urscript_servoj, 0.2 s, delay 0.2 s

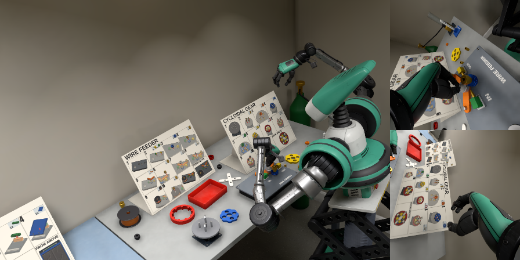R joints 121 81 -69 107 107 -78 -21, 485 -318 337, 32 -7 -95, 65 74 16, 32, tips 15 23 124, 24 70 125, 6 70 125, -10 40 66, -22 39 60. L joints 51 46 -36 135 79 -79 -39, 387 50 90, 34 -8 -94, 20 98 -1, 0, tips 15 -40 125, 17 -52 126, 7 -43 74, -10 -40 66, -21 -39 59. Torso joints 179. Base. Camera -353 1464 1169, 56 -68 -48, -81 -58 -12
servoj([2.1136, 1.4135, -1.1993, 1.8646, 1.8602, -1.3639, -0.3672]) # right
rq_move(170) # right
set_thumb([0.015, 0.023, 0.124]) # right
set_index([0.024, 0.070, 0.125]) # right
set_middle([0.006, 0.070, 0.125]) # right
set_ring([-0.010, 0.040, 0.066]) # right
set_little([-0.022, 0.039, 0.060]) # right
servoj([0.8835, 0.8097, -0.6241, 2.3601, 1.3857, -1.3773, -0.6887]) # left
rq_move(255) # left
set_thumb([0.015, -0.040, 0.125]) # left
set_index([0.017, -0.052, 0.126]) # left
set_middle([0.007, -0.043, 0.074]) # left
set_ring([-0.010, -0.040, 0.066]) # left
set_little([-0.021, -0.039, 0.059]) # left
set_torso([0.179])
set_base([0.000, 0.000, 0.0000])

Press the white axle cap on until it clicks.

servoj([2.1155, 1.4090, -1.1985, 1.8639, 1.8579, -1.3663, -0.3635]) # right
rq_move(169) # right
set_thumb([0.015, 0.022, 0.124]) # right
set_ring([-0.010, 0.040, 0.065]) # right
servoj([0.8626, 0.8185, -0.6357, 2.3615, 1.3652, -1.3635, -0.7020]) # left
set_thumb([0.016, -0.054, 0.119]) # left
set_index([0.019, -0.037, 0.120]) # left
set_middle([0.007, -0.043, 0.069]) # left
set_ring([-0.010, -0.040, 0.061]) # left
set_little([-0.020, -0.039, 0.056]) # left
set_base([0.000, 0.000, -0.0002])
